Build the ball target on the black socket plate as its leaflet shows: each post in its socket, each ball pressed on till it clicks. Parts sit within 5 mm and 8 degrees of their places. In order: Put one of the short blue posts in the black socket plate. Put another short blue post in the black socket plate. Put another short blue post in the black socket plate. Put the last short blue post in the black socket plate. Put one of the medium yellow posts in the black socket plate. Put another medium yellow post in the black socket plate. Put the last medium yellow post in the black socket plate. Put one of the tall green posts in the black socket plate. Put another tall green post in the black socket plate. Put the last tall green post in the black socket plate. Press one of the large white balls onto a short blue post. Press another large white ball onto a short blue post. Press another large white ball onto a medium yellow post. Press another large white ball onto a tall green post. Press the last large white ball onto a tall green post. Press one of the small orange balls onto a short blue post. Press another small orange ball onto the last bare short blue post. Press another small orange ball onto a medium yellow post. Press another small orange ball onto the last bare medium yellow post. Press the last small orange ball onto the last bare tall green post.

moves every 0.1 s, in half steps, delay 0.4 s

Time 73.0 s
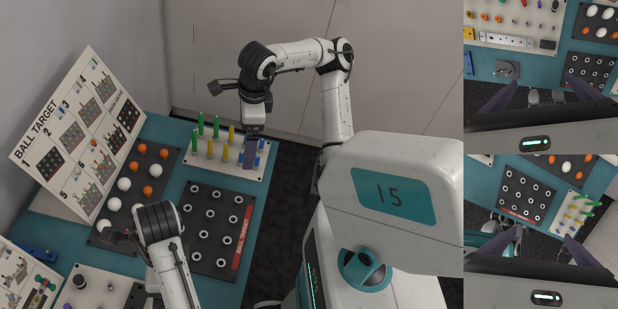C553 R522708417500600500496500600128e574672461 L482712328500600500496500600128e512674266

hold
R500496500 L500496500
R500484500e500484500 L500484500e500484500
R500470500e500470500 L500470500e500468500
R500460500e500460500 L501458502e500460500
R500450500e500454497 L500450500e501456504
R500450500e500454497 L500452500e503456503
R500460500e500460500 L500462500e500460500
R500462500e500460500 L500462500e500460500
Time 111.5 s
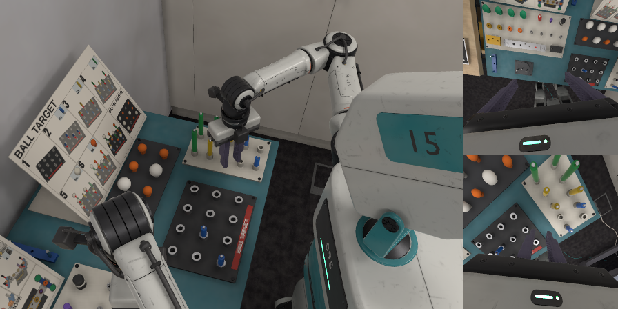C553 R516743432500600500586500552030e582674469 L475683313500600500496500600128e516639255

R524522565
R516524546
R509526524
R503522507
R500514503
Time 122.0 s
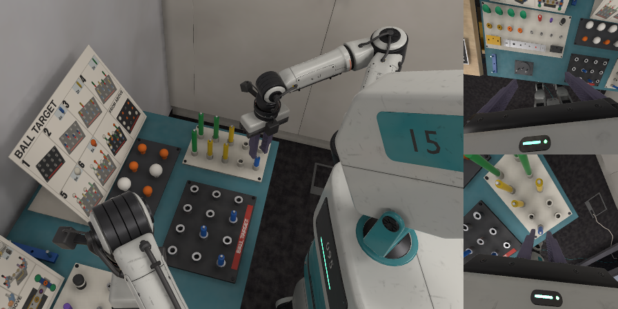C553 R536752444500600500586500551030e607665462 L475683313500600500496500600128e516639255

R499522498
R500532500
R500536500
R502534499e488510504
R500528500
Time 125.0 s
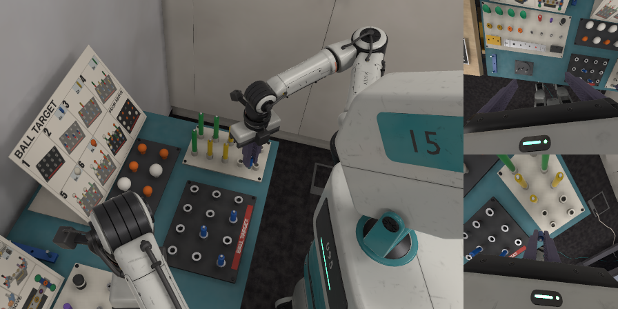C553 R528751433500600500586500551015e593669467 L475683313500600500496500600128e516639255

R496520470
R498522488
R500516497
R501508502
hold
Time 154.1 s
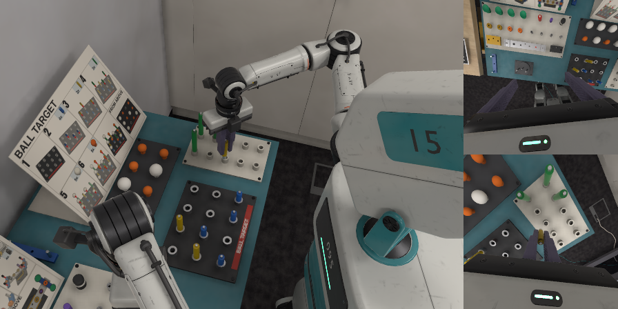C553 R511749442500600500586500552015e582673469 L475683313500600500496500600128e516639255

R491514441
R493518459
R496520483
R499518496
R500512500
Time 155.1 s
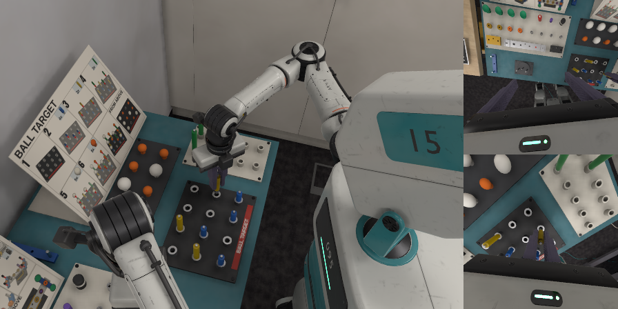C553 R506753417500600500586500552015e561682467 L475683313500600500496500600128e516639255

R500506500
R500508500
R500510500
R500510500
R500510500
R500508500
R502508499
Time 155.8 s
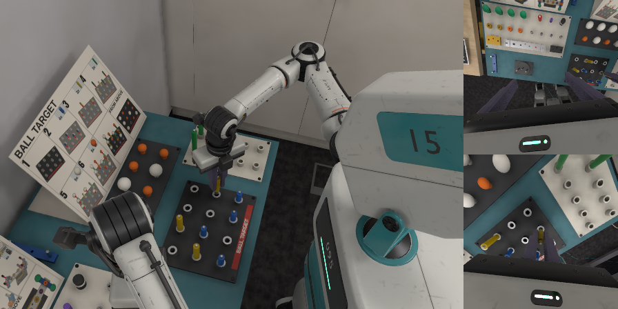C553 R506754417500600500586500552015e561682467 L475683313500600500496500600128e516639255

R502510499
R500510500
R500510500
R500510500
R500510500
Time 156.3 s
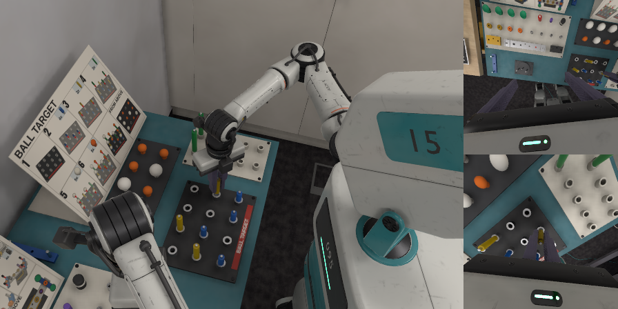C553 R506757417500600500586500552015e561683467 L475683313500600500496500600128e516639255

R500508500
R500506500
hold
hold
R500500500
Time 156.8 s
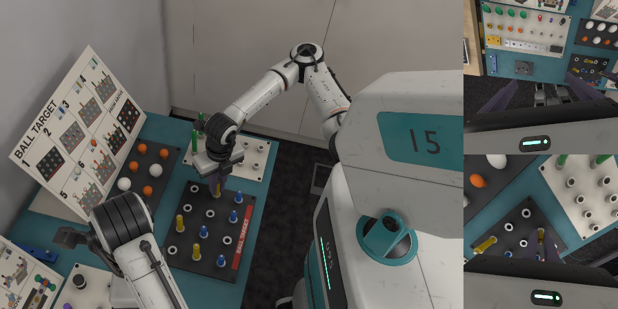C553 R506760417500600500586500552015e561683467 L475683313500600500496500600128e516639255

hold
hold
hold
R500500500500500500515
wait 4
R500492500
R500480500
R500460500
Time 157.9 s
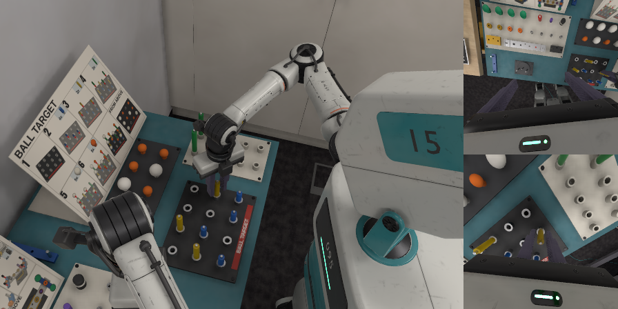C553 R506760417500600500586500552030e561683467 L475683313500600500496500600128e516639255

R500444500
R500430513
R499424531
R498432558
R498446581
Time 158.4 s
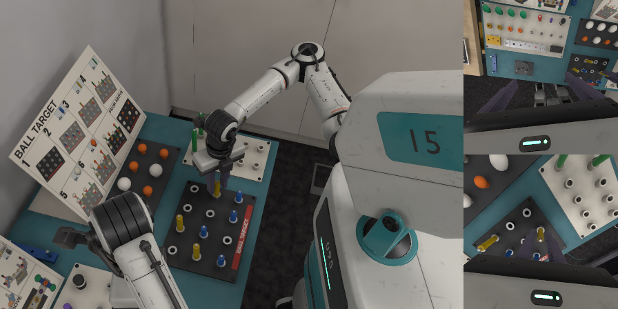C553 R506755417500600500586500552030e561682467 L475683313500600500496500600128e516639255

R497460595
R496472601
R496480603
R496486603
R498494599
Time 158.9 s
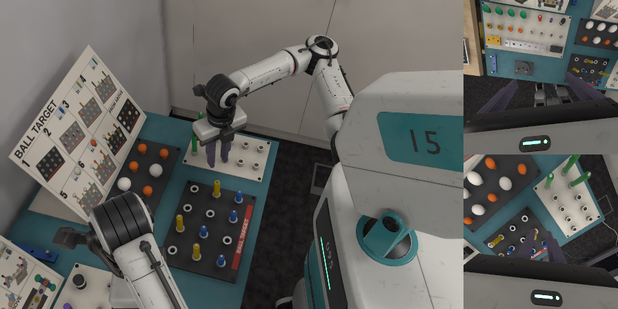C553 R506737429500600500586500552030e569677469 L475683313500600500496500600128e516639255

R498504594
R496514578
R496522559
R498526535
R501524514
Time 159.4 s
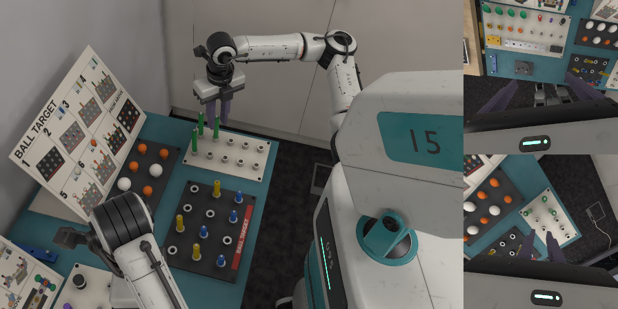C553 R505732459500600499586500552030e579673469 L475683313500600500496500600128e516639255

R501518504
R500512500
hold
hold
hold
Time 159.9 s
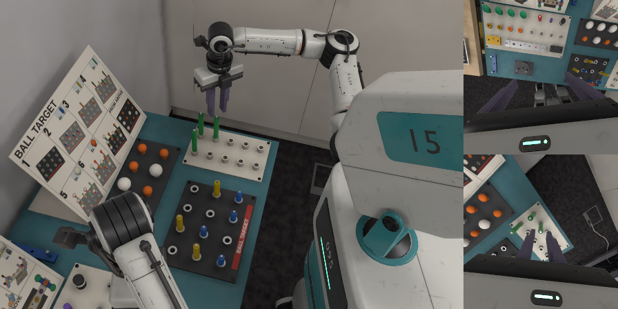C553 R505738470500600500586500552030e580673469 L475683313500600500496500600128e516639255

R499512498
R496528498
R497542500
R500550500
R500548500
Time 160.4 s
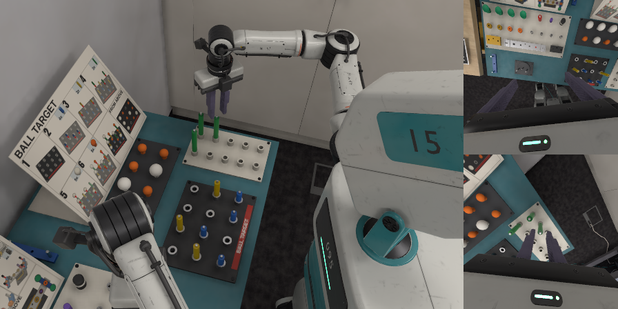C553 R505739470500600500586500552030e580673469 L475683313500600500496500600128e516639255

R500540500
R500524500
R500512500
hold
R500502500
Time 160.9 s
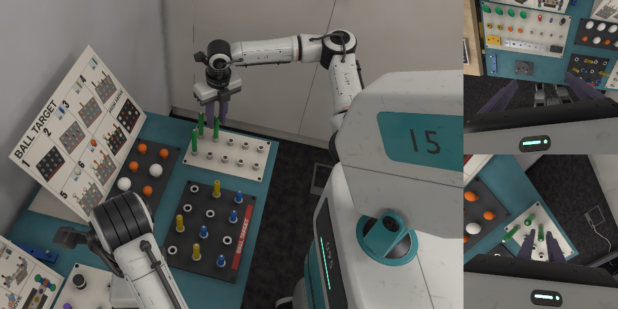C553 R504752470500600500586500552030e578674469 L475683313500600500496500600128e516639255

hold
hold
R500500500500500500470
hold
hold
hold
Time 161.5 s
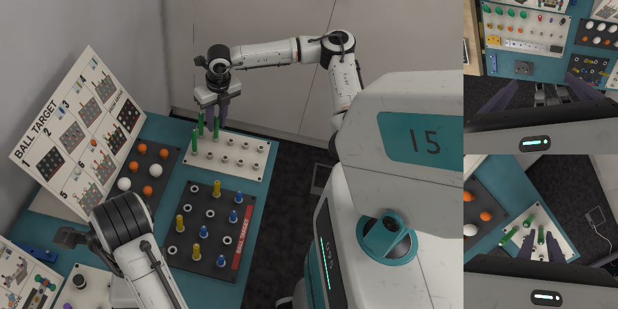C553 R504753470500600500586500552030e578674469 L475683313500600500496500600128e516639255

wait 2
R500498500
R500486500
R500472497
R497458490
R494448477
R488444453
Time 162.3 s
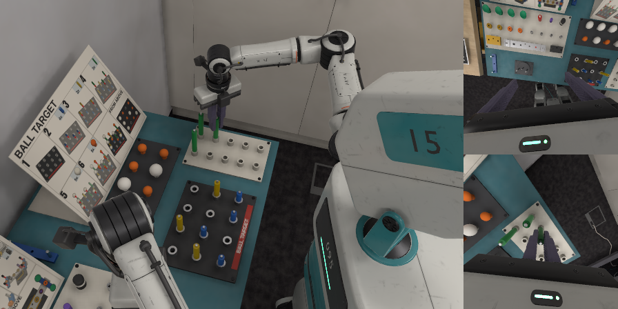C553 R504753470500600500586500552015e578674469 L475683313500600500496500600128e516639255

R481446431
R476452416
R476458409
R475464402
R474468400e433518493
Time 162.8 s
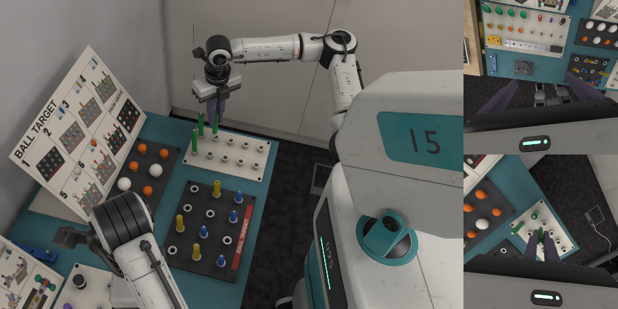C553 R503742464500600500586500552015e578674469 L475683313500600500496500600128e516639255

R474472400e428514486
R474476400497502500500e423512480
R473480399e416512472
R471482397e413508465
R473488396e418506461
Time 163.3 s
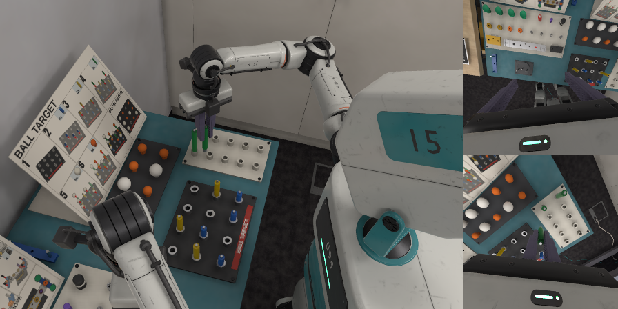C553 R496730439500600501586500552015e563679468 L475683313500600500496500600128e516638255

R474494398e421492456
R474500398e427478454
R474506398e430482448
R473516399e431500440
R474528403e437512438
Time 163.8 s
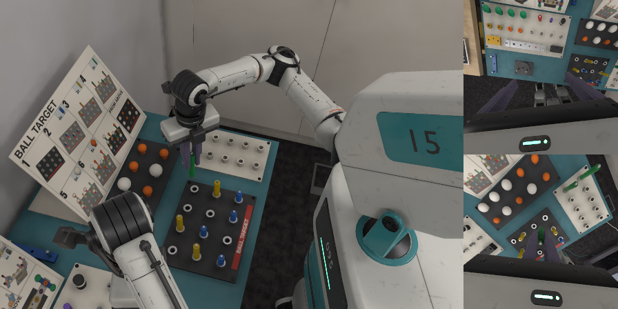C553 R488725411500600501586500551015e540681460 L475683313500600500496500600128e516639255

R478546418e452514446
R483558434e467522459
R489558458
R494554479
R497544493
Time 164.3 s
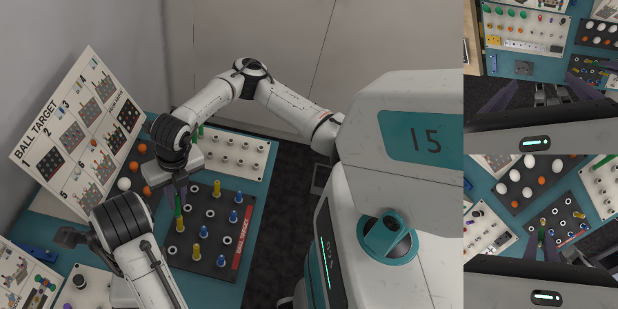C553 R480729381501600501586499551015e517680441 L475683313500600500496500600128e516639255

R500530497
R500518500
R500510500
hold
hold
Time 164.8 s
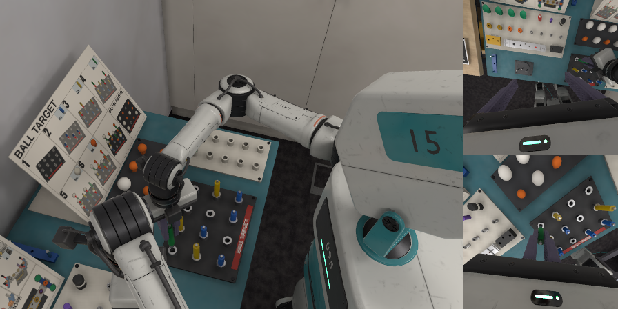C553 R478744373500600500586500551015e515686437 L475683313500600500496500600128e516639255

hold
R501502502
R501506502
R500508503
R500508503
R500510500
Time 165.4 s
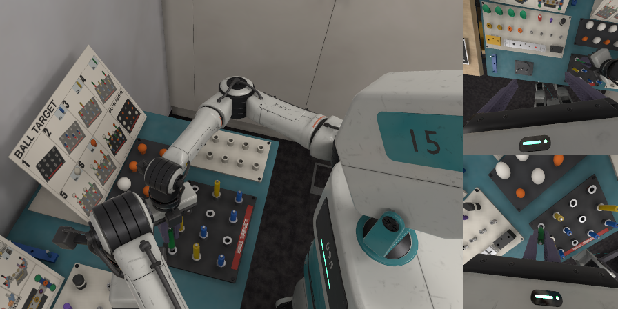C553 R478746373500600500586500551015e515687437 L475683313500600500496500600128e516639255

R500510500
R500510500
R500510500
R500510500
R500508500
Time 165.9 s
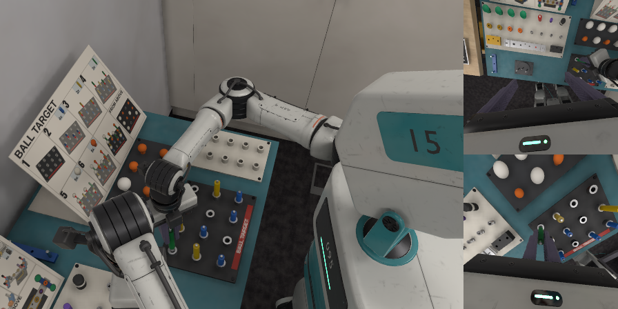C553 R478748373500600500586500551015e515688438 L475683313500600500496500600128e516639255

R500508500
R500510500
R500510500
R500510500
R500508500
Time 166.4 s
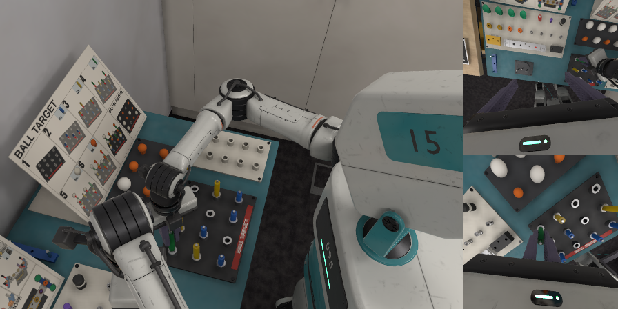C553 R478751373500600500586500551015e516689438 L475683313500600500496500600128e516639255

hold
hold
R500502500500500500515
hold
hold
hold
